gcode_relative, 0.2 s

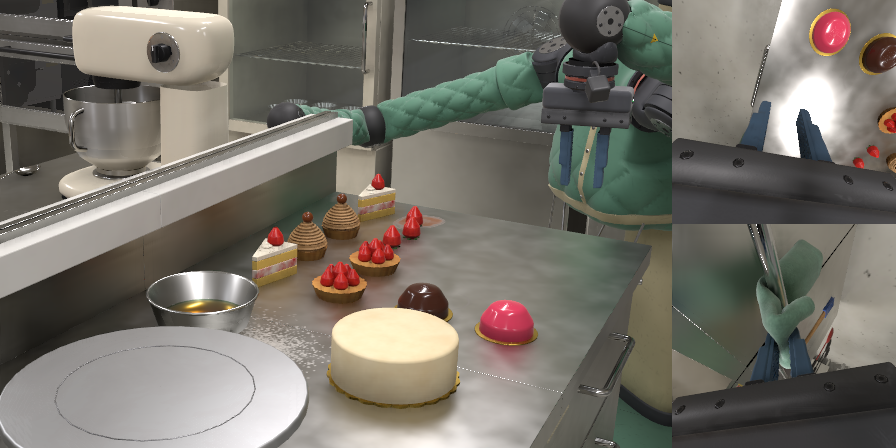R 819 -42 809, 6 72 -69, -54 -56 -63, 13. L 654 777 1078, -3 2 -100, 78 -62 -3, 32. Camera 1344 1829 1402, -30 -90 -31, -95 30 3

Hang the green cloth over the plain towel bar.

T1 G91 G1 X-10.3 Y-9.6 Z-15.9 A5.9 B-5.3 C-0.3 S8.6
T2 G91 G1 X0.2 Y-0.2 Z0.0
